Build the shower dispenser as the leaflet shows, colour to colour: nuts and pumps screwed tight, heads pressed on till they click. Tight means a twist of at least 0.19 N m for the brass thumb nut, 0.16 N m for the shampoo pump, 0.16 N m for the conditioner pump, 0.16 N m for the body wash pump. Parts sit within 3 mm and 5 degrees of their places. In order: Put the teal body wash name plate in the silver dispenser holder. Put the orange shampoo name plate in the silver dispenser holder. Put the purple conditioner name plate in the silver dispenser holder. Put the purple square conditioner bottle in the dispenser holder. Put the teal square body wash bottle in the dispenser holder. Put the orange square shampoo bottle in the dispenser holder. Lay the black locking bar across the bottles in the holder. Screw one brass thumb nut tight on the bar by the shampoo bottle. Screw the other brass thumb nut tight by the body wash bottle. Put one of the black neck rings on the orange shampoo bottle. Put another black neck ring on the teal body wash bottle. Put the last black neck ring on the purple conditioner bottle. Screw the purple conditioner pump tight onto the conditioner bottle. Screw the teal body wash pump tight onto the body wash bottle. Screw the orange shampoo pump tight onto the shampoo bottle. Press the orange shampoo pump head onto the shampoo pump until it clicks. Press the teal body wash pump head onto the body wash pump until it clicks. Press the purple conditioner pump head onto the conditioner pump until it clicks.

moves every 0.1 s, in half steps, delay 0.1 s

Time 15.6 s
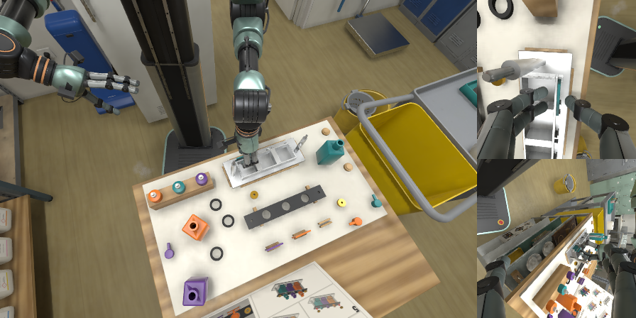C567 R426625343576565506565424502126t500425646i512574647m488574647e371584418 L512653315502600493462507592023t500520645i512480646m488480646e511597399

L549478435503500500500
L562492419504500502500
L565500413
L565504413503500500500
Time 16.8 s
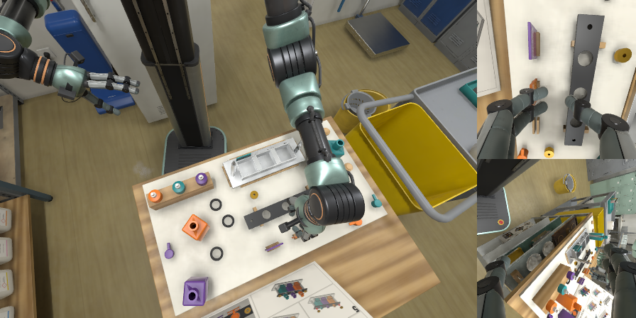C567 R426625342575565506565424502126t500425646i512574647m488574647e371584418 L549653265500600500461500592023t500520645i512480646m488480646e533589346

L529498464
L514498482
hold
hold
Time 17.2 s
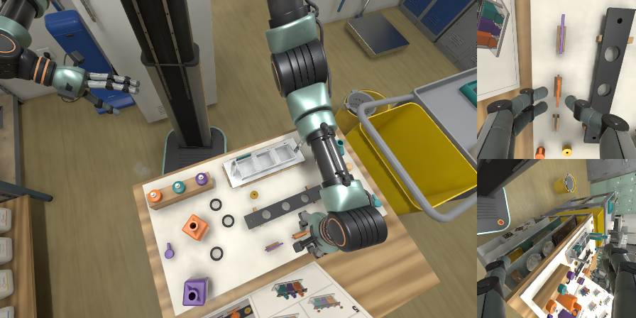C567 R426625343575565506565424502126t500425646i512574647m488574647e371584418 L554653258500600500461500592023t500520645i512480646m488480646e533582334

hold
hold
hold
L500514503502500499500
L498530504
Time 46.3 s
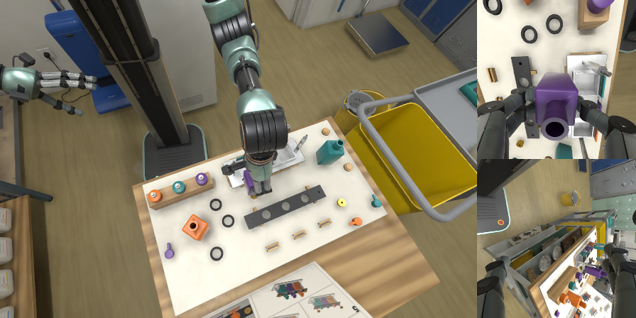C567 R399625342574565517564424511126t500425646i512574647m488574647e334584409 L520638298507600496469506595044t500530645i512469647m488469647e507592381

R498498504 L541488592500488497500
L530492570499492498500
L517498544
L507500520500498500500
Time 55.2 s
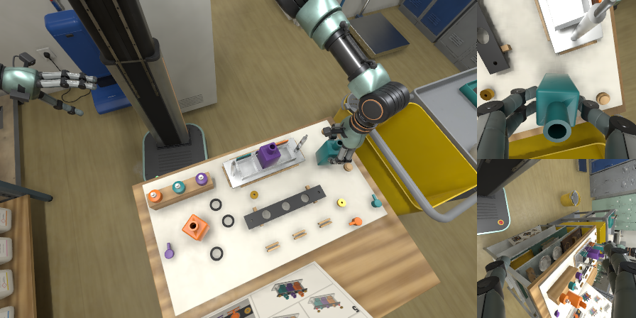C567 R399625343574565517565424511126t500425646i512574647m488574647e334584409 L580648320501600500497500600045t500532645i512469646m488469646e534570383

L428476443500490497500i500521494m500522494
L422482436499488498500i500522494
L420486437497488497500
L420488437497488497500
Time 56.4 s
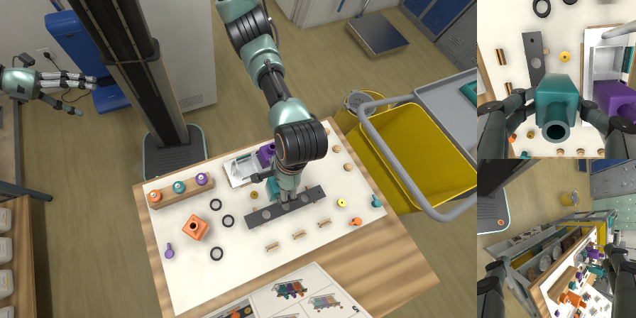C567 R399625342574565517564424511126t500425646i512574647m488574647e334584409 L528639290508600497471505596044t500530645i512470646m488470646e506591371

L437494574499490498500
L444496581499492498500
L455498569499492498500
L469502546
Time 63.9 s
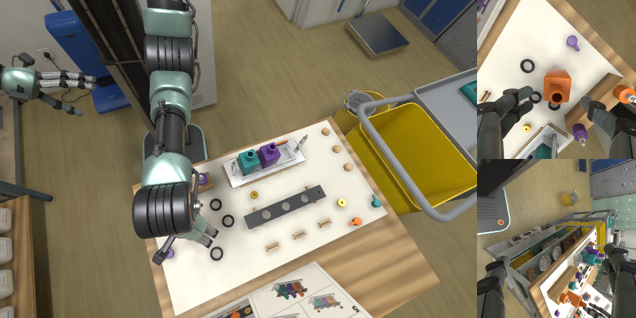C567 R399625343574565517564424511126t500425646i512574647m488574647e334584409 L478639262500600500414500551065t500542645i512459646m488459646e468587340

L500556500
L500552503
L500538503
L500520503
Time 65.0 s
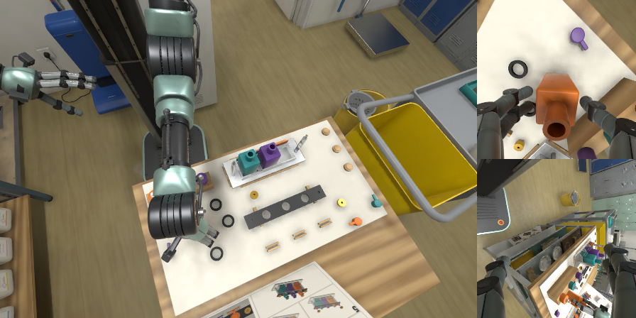C567 R399625343574565517564424511126t500425646i512574647m488574647e334584409 L479651262500600500414500551064t500541645i512460646m488460646e469587341

Lt500495500i500505500m500505500
Lt500495500i500505500m500505500
Li500505500m500505500
Lt500496500i500505500m500505500
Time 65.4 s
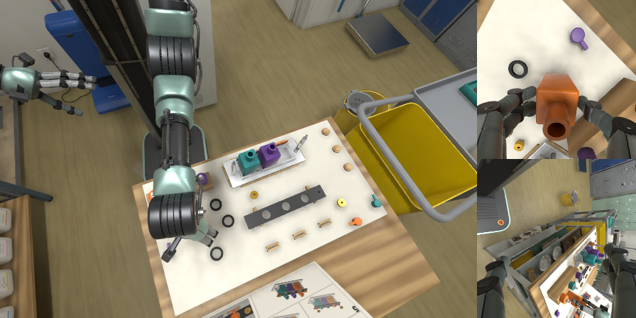C567 R399625343574565517564424511126t500425646i512574647m488574647e334584409 L479651262500600500414500551050t500534645i512467646m488466646e469587341

Lt500496500i500505500m500505500
Lt500500501i500500501m500501500
Lt500490498i500507499m500507499
Lt500480494i500515496m500515496
Lt500472490i500521494m500521494
L507490505500502500500
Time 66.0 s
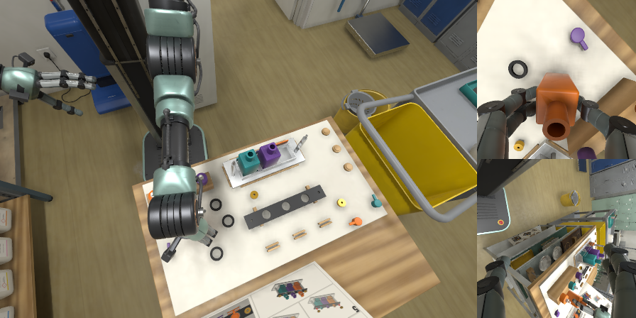C567 R399625343574565517564424511126t500425646i512574647m488574647e334584409 L479651262500600500414500551044t500531645i512470647m488469646e469587341

L516472512499504498500t500473491i500522494m500522494
L537464524499506498500
L561470542499510498500
L580480552499512498500
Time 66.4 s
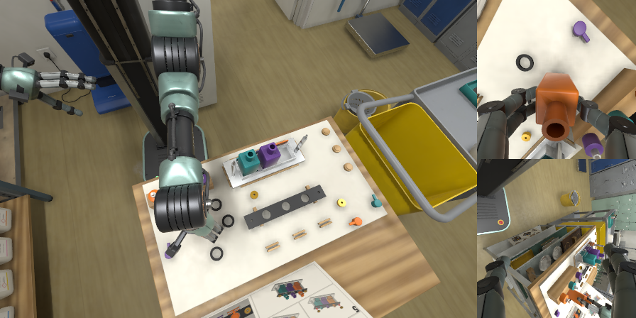C567 R399625343574565517564424511126t500425646i512574647m488574647e334584409 L486645266501600499416502555044t500531645i512470647m488469646e473590345

L588488558500514497500
L589492555500514497500
L586492555500514497500
L587490557500514497500
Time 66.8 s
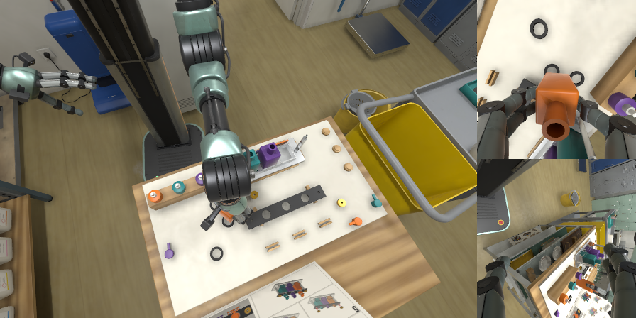C567 R399625343574565517564424511126t500425646i512574647m488574647e334584409 L503643276503600498422503562044t500531645i512470647m488469646e483593353

L587490557500514497500
L587490557500514497500
L586492555500514497500
L587492557500514497500
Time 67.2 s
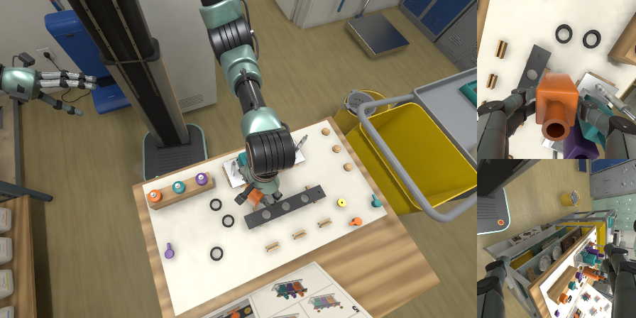C567 R399625343574565517564424511126t500425646i512574647m488574647e334584409 L524641289505600498430505571044t500531645i512470647m488470646e503592367

L587490557500514497500
L586490558500514497500
L583490560500516497500
L574490568500518497500
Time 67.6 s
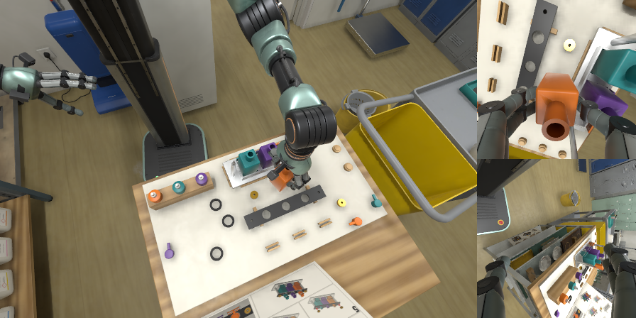C567 R399625343574565517564424511126t500425646i512574647m488574647e334584409 L543640301507600497438506579044t500531645i512470647m488469646e520584379

L559488579499522496500
L527488583500526494500
L484488581500526494500
L456492565500522494500
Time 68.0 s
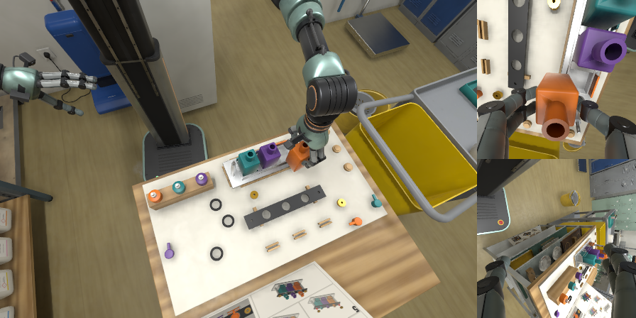C567 R400625343574565517565424511126t500425646i512574647m488574647e334584409 L550638317510599496454508588044t500531645i512470647m488470646e533570398

L456498544500516497500
L473502524502510499500
L488502508
L497500500501500502500
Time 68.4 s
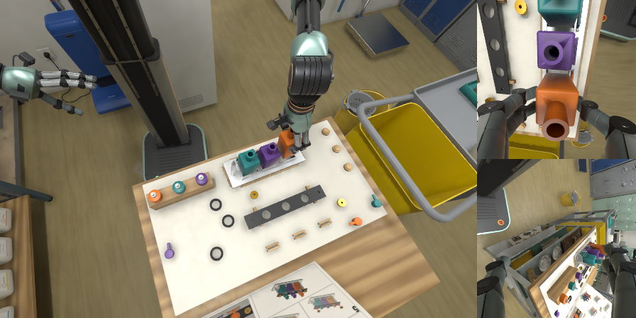C567 R399625343574565517564424511126t500425646i512574647m488574647e334584409 L544639324511599495462509592044t500531645i512470647m488470646e536565404

L500498500
hold
hold
hold
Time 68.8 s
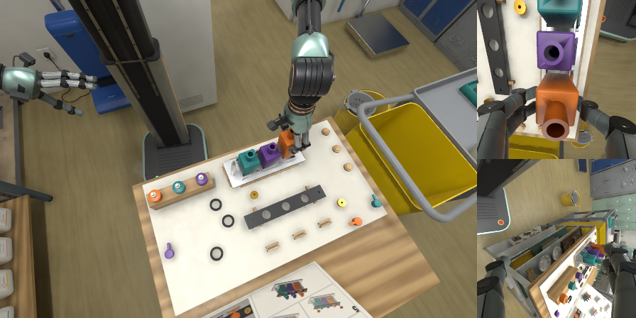C567 R399625343574565517565424511126t500425646i512574647m488574647e334584409 L544639324511599496461508592044t500531645i512470647m488470646e536564404

hold
L497496500
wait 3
L497502497497500500500
L499506496
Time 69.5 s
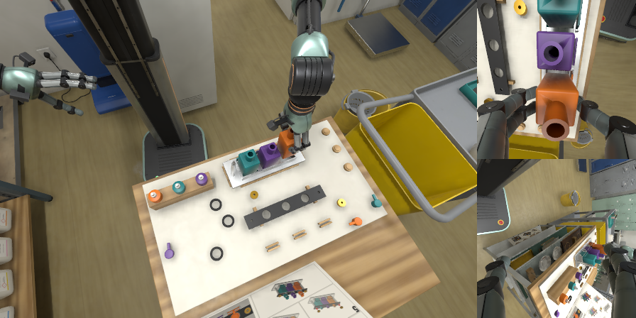C567 R399625343574565517565424511126t500425646i512574647m488574647e334584409 L544638324511599495461508592044t500531645i512470647m488470646e536565404

L500510497
L497510500
L491506502
L486500505
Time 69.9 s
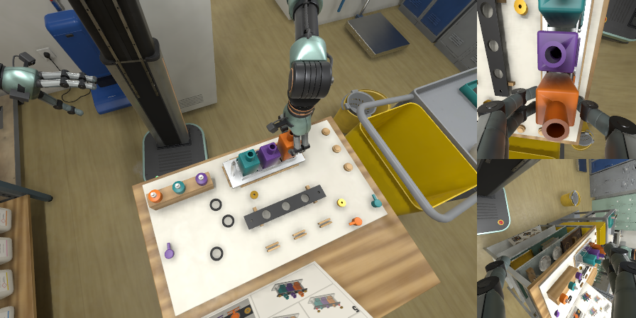C567 R399625343574565517565424511126t500425646i512574647m488574647e334584409 L544641323510599495461509592044t500531645i512470647m488470646e534567404

L488502505
L494506502
L498512501
L503514500501500504500
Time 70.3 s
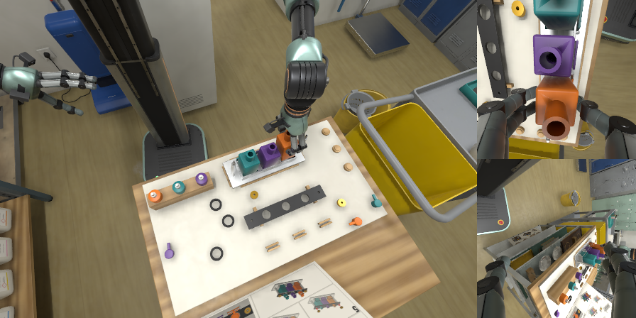C567 R399625343574565517565424511126t500425646i512574647m488574647e334584409 L543642323511599494461510592044t500530645i512470647m488469646e533568404

L506516498504500510500
L510518496505500512500
L507516496505500512500
L506512498504500510500
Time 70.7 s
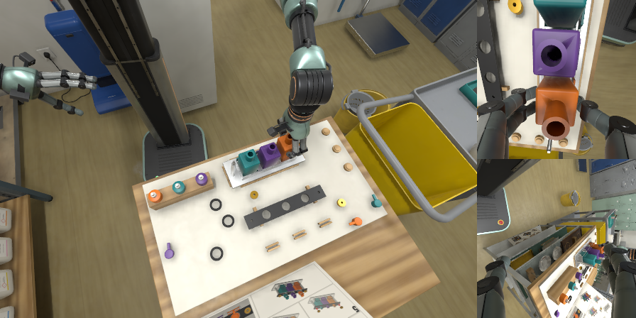C567 R399625343574565517565424511126t500425646i512574647m488574647e334584409 L545646323504600497461505592044t500530645i512470647m488469646e531572401

L503506497502500506500
hold
hold
Lt500480494i500517495m500517496
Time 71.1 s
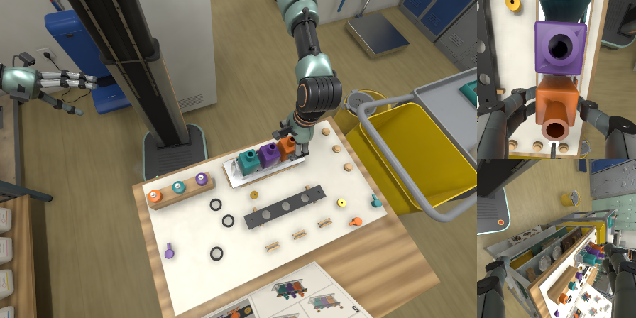C567 R399625343574565517565424511126t500425646i512574647m488574647e334584409 L546648322501600499461501592044t500530645i512470647m488469646e530573399

Lt500493499i500506499m500506499
Lt500501500i500499500m500499500
Lt500502500i500498500m500498500
Lt500503500i500497500m500497500
Lt500504500i500496500m500496500
Lt500507500i500493500m500493500
Li500494500m500495500
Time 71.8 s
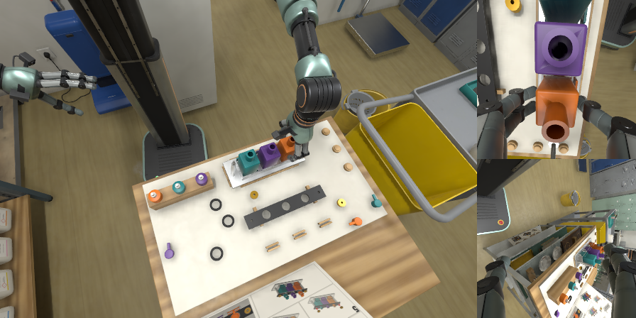C567 R399625343574565517565424511126t500425646i512574647m488574647e334584409 L545648322501600498461502592052t500535645i512466647m488466646e530573399

Li500496500
hold
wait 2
L498494501
L498476501
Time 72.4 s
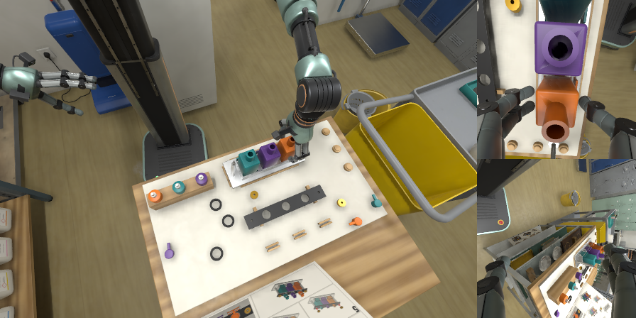C567 R399625343574565517565424511126t500425646i512574647m488574647e334584409 L546648322501600498461502592061t500540645i512461647m488462646e530573400

L497452500
L497428497
L498416489
L500436460
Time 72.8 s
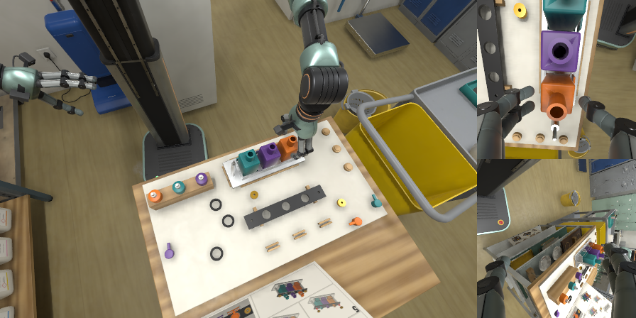C567 R399625343574565517564424511126t500425646i512574647m488574647e334584409 L546639322501600498461502592062t500540645i512461647m488462646e536566400

L499468429
L497502412
L496524405
L496536408
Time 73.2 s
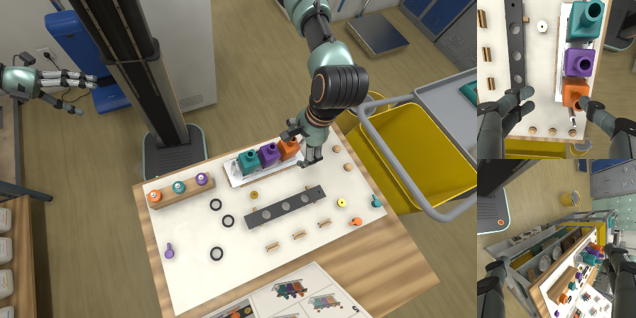C567 R399625343574565517565424511126t500425646i512574647m488574647e334584409 L546632307500600498460502592062t500540645i512461647m488462646e527578382

L496538410502502499500
L497542415
L497548420
L497562436
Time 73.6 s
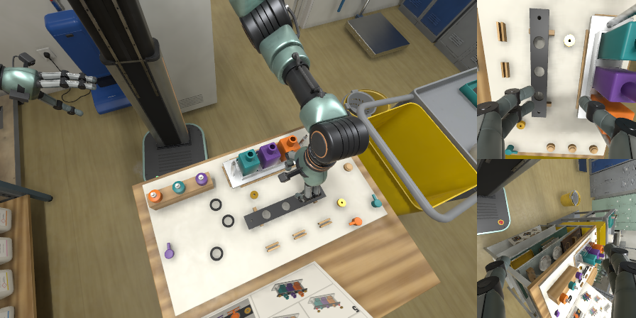C567 R399625343574565517565424511126t500425646i512574647m488574647e335584409 L545641287499600500461500592062t500540645i512461647m488462646e514582358

L498568459
L500562479
L500542494
L498522501
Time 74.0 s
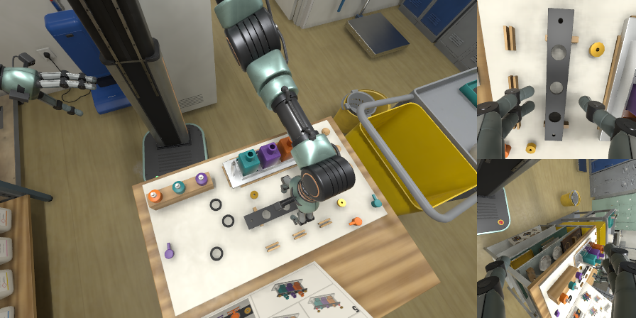C567 R399625342574565517565424511126t500425646i512574647m488574647e334584409 L545653279500600500461500592062t500540645i512461647m488462646e510580350

hold
L500498503500500500500
hold
L498498501
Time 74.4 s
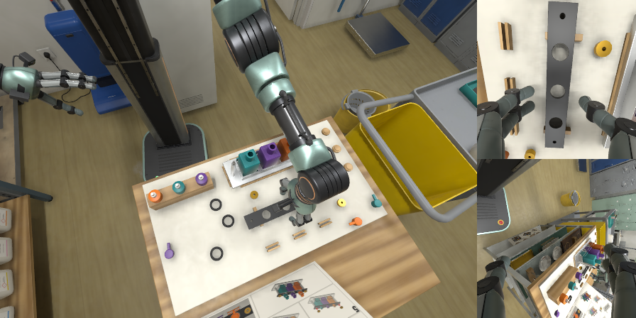C567 R399625343574565517564424511126t500425646i512574647m488574647e334584410 L545656279500600499461500592062t500540645i512461647m488462646e509580348

L498502501
L498518504t500496500i500503500m500503500
L500536506t500498500i500502500m500501500
L498540504t500495500i500504500m500504500
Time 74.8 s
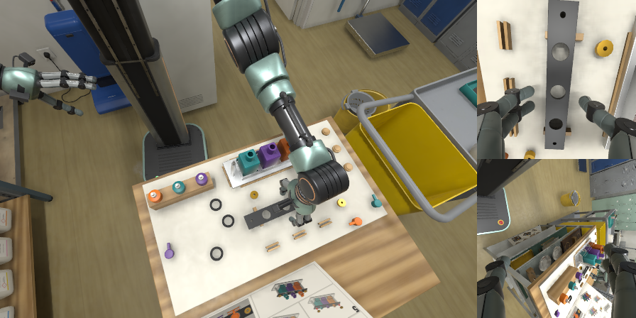C567 R399625343574565517564424511126t500425646i512574647m488574647e334584409 L545659279500600500461500592059t500539645i512462647m488462646e509580347

L498534501t500500501i500501500m500501500
L498518501m500500501
Li500499500m500499500
hold
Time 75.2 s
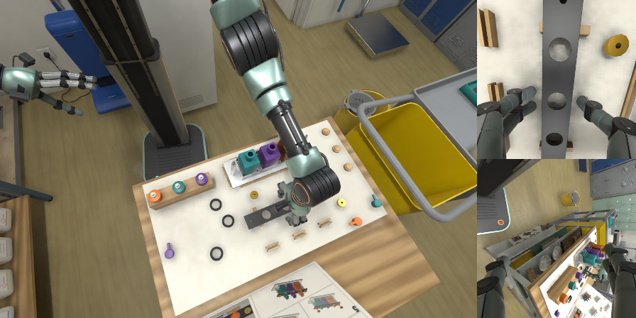C567 R399625343574565517565424511126t500425646i512574647m488574647e334584409 L545665279500600500461500592057t500538646i512464647m488463647e508578344

hold
hold
Lt500495500i500504500m500504500
Li500505500m500505500
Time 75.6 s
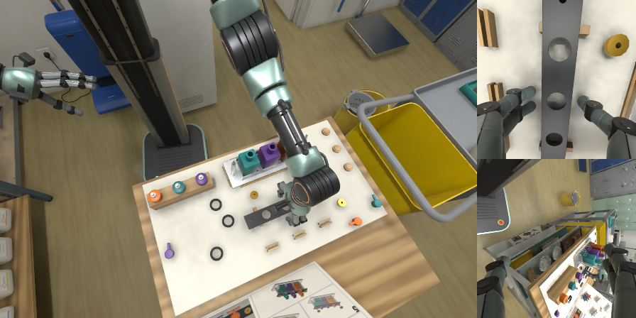C567 R399625343574565517564424511126t500425646i512574647m488574647e334584410 L545665279500600500461500592058t500538646i512463647m488463647e508578344

Lt500494500i500505500
Lt500494500i500505500m500505500
Lt500494500i500505500m500505500
L498498501t500494499i500505500m500505500
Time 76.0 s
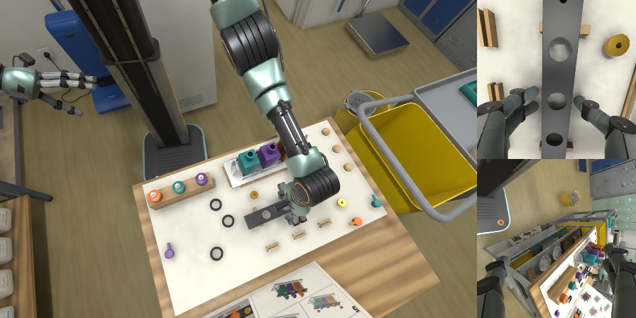C567 R399625343574565517564424511126t500425646i512574647m488574647e334584409 L545665279500600500461500592045t500531646i512469647m488469647e508578344

Lt500494499i500505500m500505500
Lt500499500i500505500m500505500
Lt500494499i500504499m500504499
Lt500484495i500511497m500511497
Lt500474490i500518494m500518494
Lt500472488i500520493m500520493
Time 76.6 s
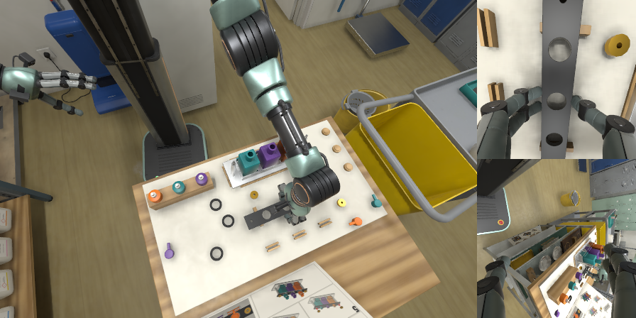C567 R399625343574565517564424511126t500425646i512574647m488574647e334584409 L545665279500600500461500592038t500528646i512473647m488473647e508578344

L497494503t500472489i500521493m500521493
L489478509t500473489
L480458517
L470440526
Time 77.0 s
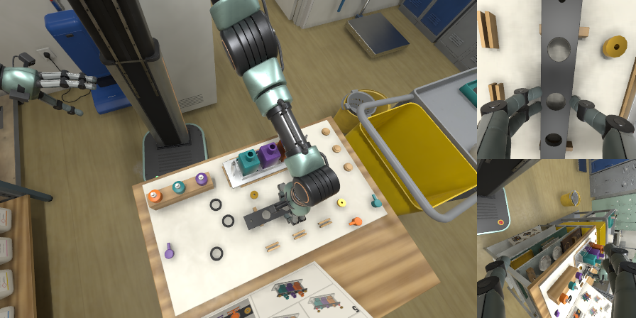C567 R399625343574565517564424511126t500425646i512574647m488574647e334584409 L544662280500600500461500592036t500526645i512473646m488473646e508582350

L462428533
L458420537
L457416536
L457416536
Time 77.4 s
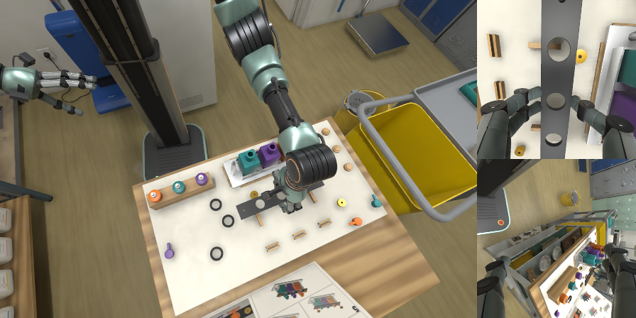C567 R399625343574565517564424511126t500425646i512574647m488574647e334584409 L536647287500600499461501592036t500526645i512473646m488473646e510587364

L458418534
L464434529
L476458521
L486480512
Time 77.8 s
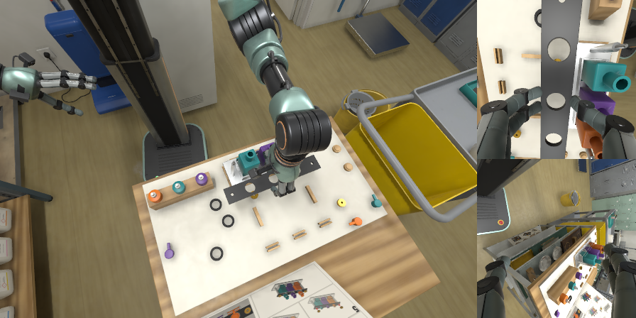C567 R399625343574565517564424511126t500425646i512574647m488574647e334584409 L528632293501600499461501592036t500526645i512473646m488473646e512588371

L494490505
hold
hold
L503498524495500497500
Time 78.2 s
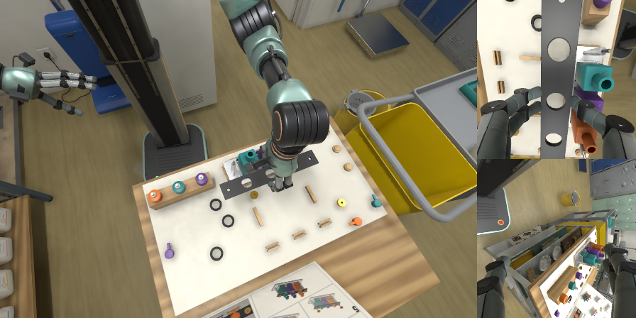C567 R399625343574565517564424511126t500425646i512574647m488574647e334584409 L527631294500600500461500592036t500526645i512473646m488473646e512588371

L504500547486500493500
L505500563483500493500
L506500567481500493500
L504500565481502493500
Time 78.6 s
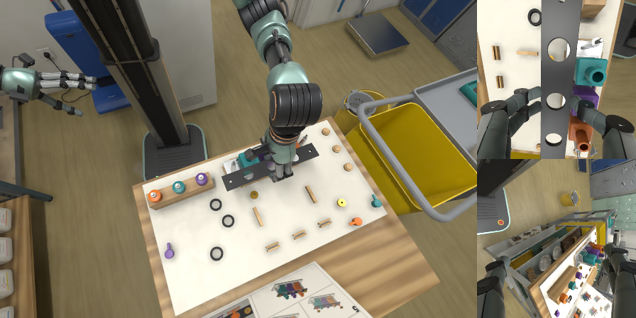C567 R399625343574565517564424511126t500425646i512574647m488574647e334584409 L528631303505599490461511592036t500526645i512473646m488473646e522582391

L503500561483502493500
L502500554485500495500
L499502544486500496500
L497502524
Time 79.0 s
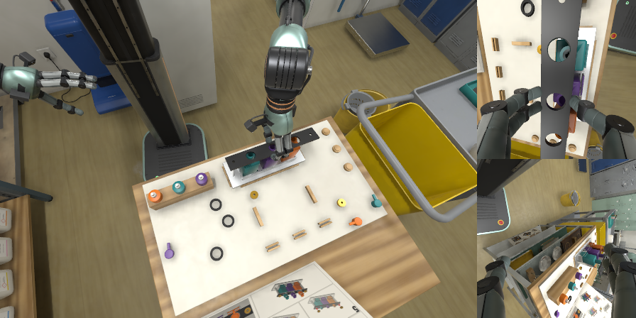C567 R399625343574565517564424511126t500425646i512574647m488574647e334584409 L530632316509597478463524590036t500526645i512473646m488473646e537562408

L497504508
L498506501
L500506500
L499504498
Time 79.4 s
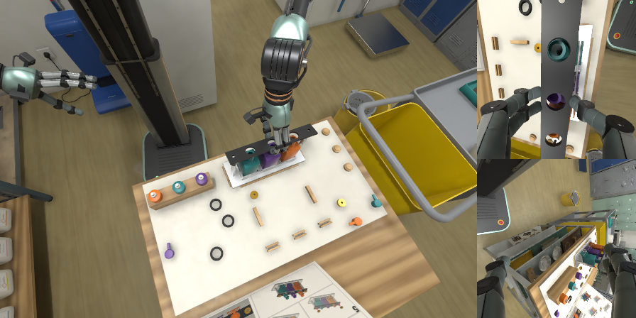C567 R399625343574565517564424511126t500425646i512574647m488574647e334584409 L530633318509597476463526589036t500526645i512473646m488473646e537560408

L499502498
L502500496
L503500492
L501502492
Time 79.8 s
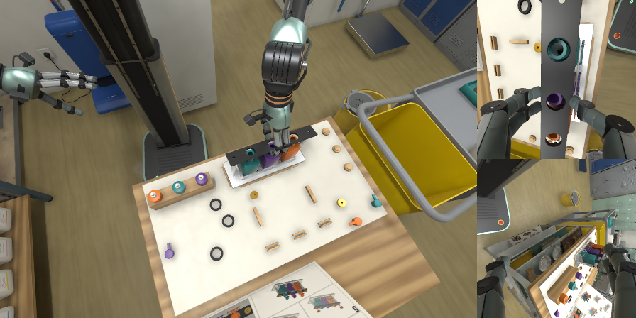C567 R399625343574565517565424511126t500425646i512574647m488574647e334584409 L530634317509597476463526589036t500526645i512473646m488473646e535563408

L500504497503500500500
L500502500512500505500
L500500500522500510500
L500502497529500512500
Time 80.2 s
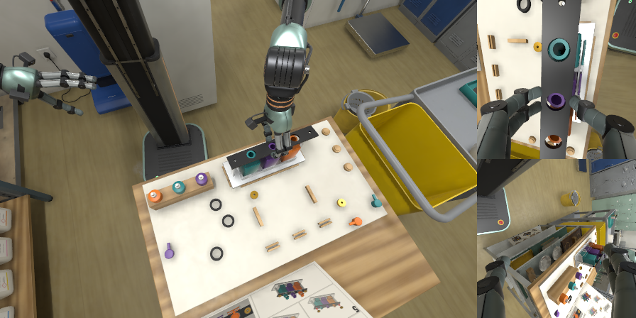C567 R399625343574565517564424511126t500425646i512574647m488574647e334584409 L530635316507598482463520591036t500526645i512473646m488473646e532570404

L499502496529500512500
L497502497518500508500
L497504500
L498508504
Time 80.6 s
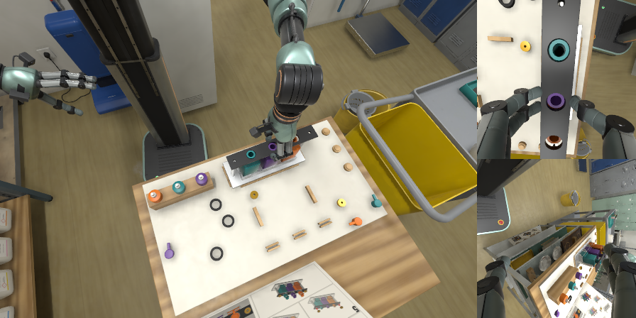C567 R399625343574565517565424511126t500425646i512574647m488574647e334584409 L530635316500600498462502592036t500526645i512473646m488473646e527577397

L498508504
L498512501
L498514501
L498514501
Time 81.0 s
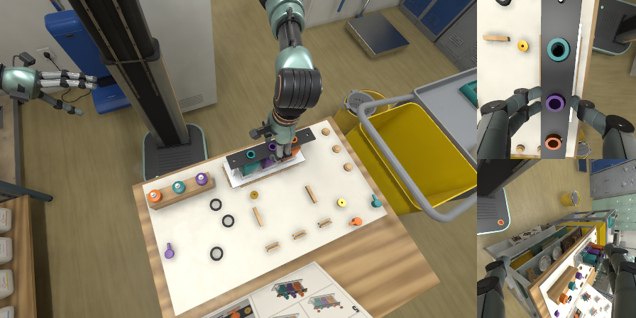C567 R399625343574565517565424511126t500425646i512574647m488574647e334584409 L530638316500600498462502592036t500526645i512473646m488473646e526579397

L498512501
L500506500
L498502501
hold
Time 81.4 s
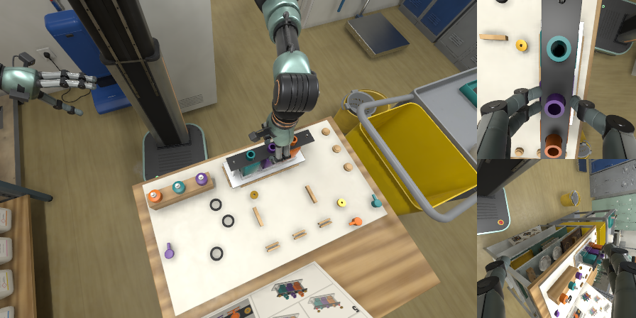C567 R399625343574565517564424511126t500425646i512574647m488574647e334584409 L530640316500600497462503592036t500526645i512473646m488473646e524580397

hold
Lt500480493i500516495m500516495
Lt500493498i500506499m500506499
Lt500501500i500499500m500499500
Lt500502500i500498500m500498500
Lt500503500i500497500m500497500
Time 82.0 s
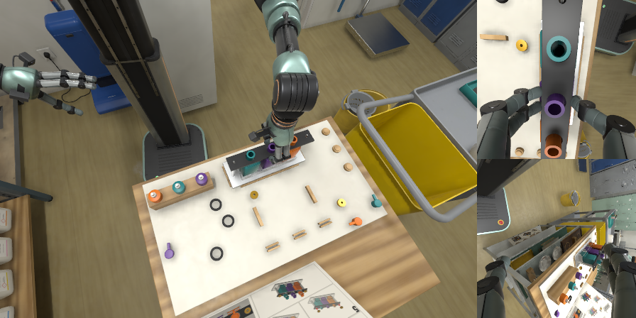C567 R399625343574565517564424511126t500425646i512574647m488574647e334584409 L530641316500600497462503592039t500528645i512472646m488472646e524580397

Lt500503500i500496500m500496500
Lt500507500i500492500m500492500
L498498501i500494500m500494500
Li500496500m500496500
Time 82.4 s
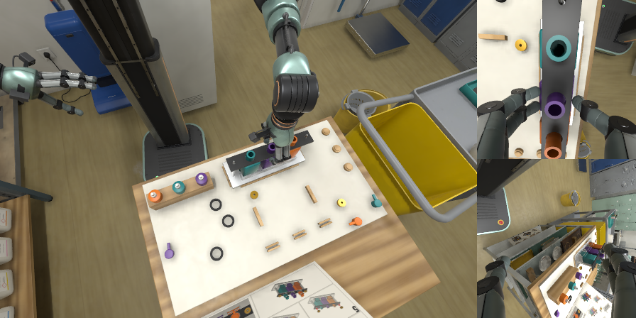C567 R399625343574565517565424511126t500425646i512574647m488574647e334584409 L530641316500600498462502592049t500533645i512467646m488467646e524580396

Li500499500
hold
hold
L498494501
L498472501
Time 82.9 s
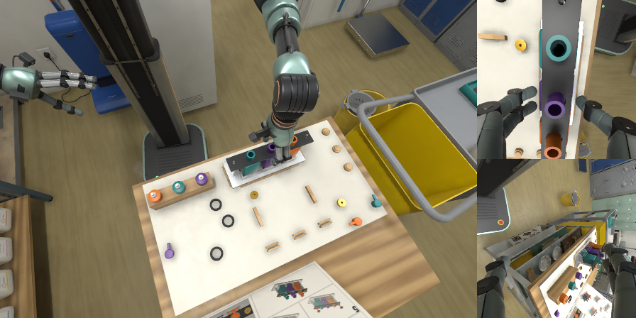C567 R399625343574565517564424511126t500425646i512574647m488574647e334584409 L530641316500600498462502592054t500536645i512465646m488465646e524580396

L499450498500498500500
L506440479500488500500
L511446455500478500500
L520482432501464502500
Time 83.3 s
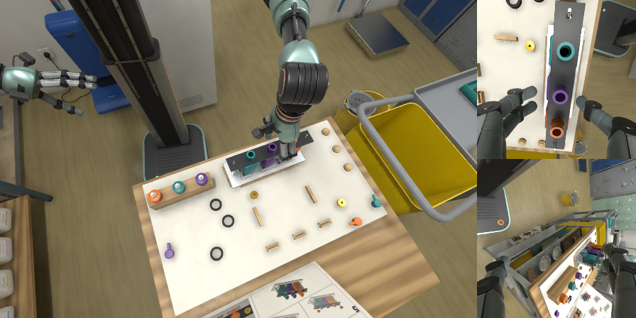C567 R399625343574565517565424511126t500425646i512574647m488574647e334584409 L532629311500600498454502589054t500536645i512465646m488465646e527577392

L527522415503454500500
L535548416503450500500
L544560429502454499500
L554572450500458500500
